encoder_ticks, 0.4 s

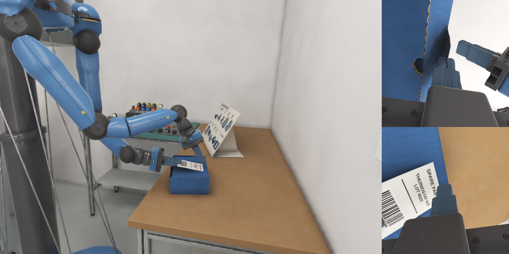R joints -28 25 77 -12 -76 -64, 630 21 122, 47 1 -88, 88 2 47, 0. L joints -41 -5 81 88 42 11, 531 20 97, 99 3 -15, 15 0 99, 0. Torso joints 793. Base. Camera 582 -922 507, 0 97 -25, 100 1 3
1733,2327,2924,1910,1180,1324,0,1579,1994,2971,3052,2529,2168,0,793,0,0,2048

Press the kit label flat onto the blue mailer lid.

1734,2330,2891,1909,1210,1330,0,1577,1995,2965,3048,2531,2175,0,793,0,0,2048
